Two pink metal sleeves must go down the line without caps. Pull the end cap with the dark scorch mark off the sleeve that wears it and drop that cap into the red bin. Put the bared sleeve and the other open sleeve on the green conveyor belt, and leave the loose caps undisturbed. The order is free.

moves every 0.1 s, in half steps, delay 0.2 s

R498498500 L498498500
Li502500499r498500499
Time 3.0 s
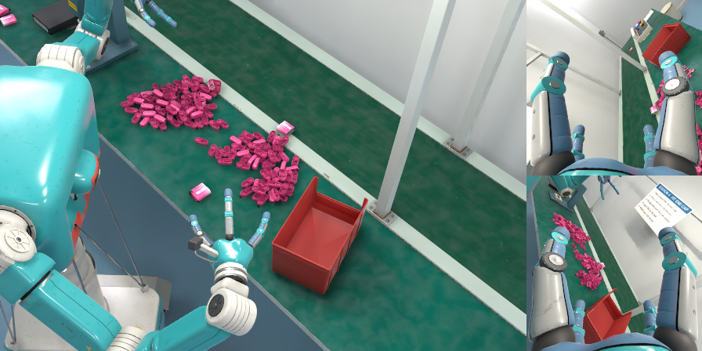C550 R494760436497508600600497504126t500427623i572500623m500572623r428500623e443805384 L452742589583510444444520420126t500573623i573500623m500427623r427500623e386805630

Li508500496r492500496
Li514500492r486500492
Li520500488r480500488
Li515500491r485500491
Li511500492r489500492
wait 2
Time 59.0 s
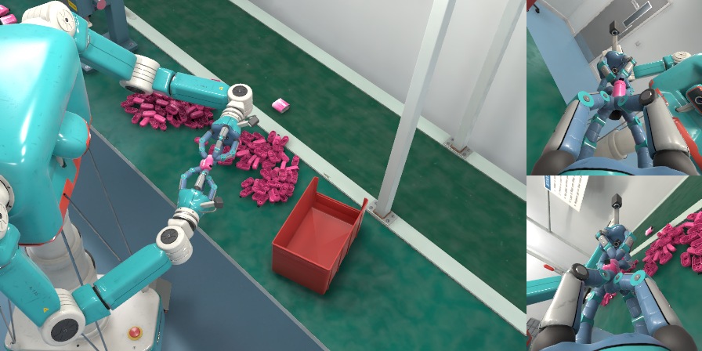C550 R476804502529496596485598508002t500497614i489500604m500512621r481500622e402813409 L482803514471502404515401493003t500505615i503500615m500488621r478500623e428798585

Lm499530475r539501469
Lm499529475r539501469
Rt500508494i501500502 Lm498529475r539501468
Lt500487490m498529475r539501468
Lm498529475r539502468
Lm497529475r539502468
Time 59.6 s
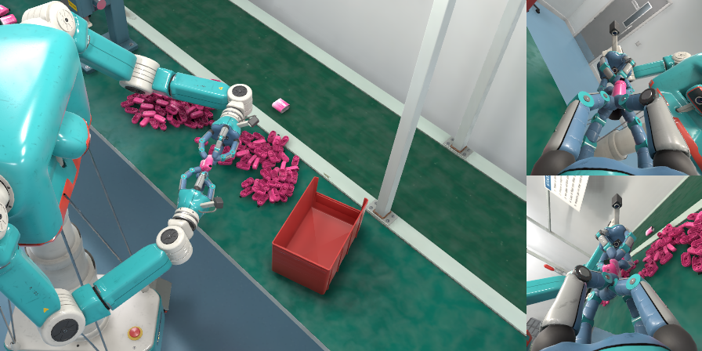C550 R476804502529496596485598508000t500498614i486500604m500512621r481500622e402813409 L482803514471502404515401493005t500506616i503500615m500488621r478500623e428798585

Lm497529476r540502468
Lm497529476r540502468
Lm497529476r540503468
Lm496529476r540503468
Lm496528476r540503467
Lm496528476r540503467
Lm495528476r540504467
Lm495528476r540504467
Lm495528476r540504467
Lm495528477r540504467
Lm494528477r540504467
Lm494528477r540505467
Lm494527478r540505467
Lm494527478r540505466
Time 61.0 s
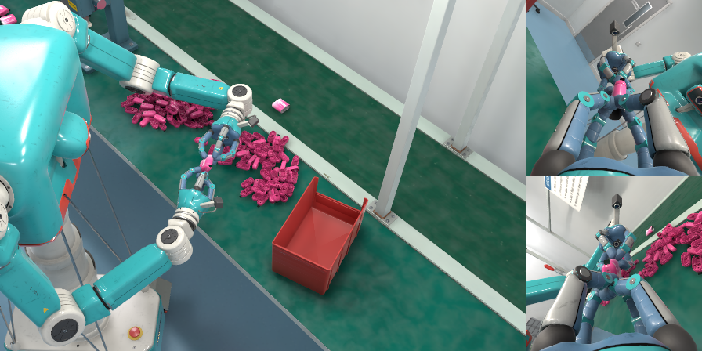C550 R476804502529496596485598508000t500498614i486500604m500512621r481500622e402813409 L482803514471502404515401493005t500506616i503500615m500488621r478500623e428798585

Lm494527478r540505466
Lm493527479r540505466
Lm493526479r540505466
Lm493526479r540505466
Lm493526480r540505466
Lm493526480r540506466
Lm493525480r540506466
Lm492525480r540506465
Lm492525481r540506466
Lm492525481r540506465
Lm492525481r540506465
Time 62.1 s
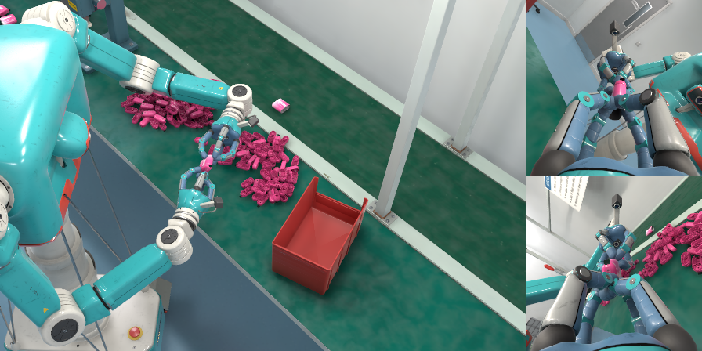C550 R476804502529496596485598508000t500498614i486500604m500512621r481500622e402813409 L482803514471502404515401493005t500506616i503500615m500488621r478500623e428798585

Lm492524482r540506465
Lm491524482r540506465
Lm491524482r540506465
Lm491524483r540507465
Lm491523483r540507465
Lm491523483r540507465
Lm490523483r540507465
Lm490523483r540507464
Lm490522484r540507464
Lm490522484r540507464
Lm490522484r540507464
Lm489522484r540507464
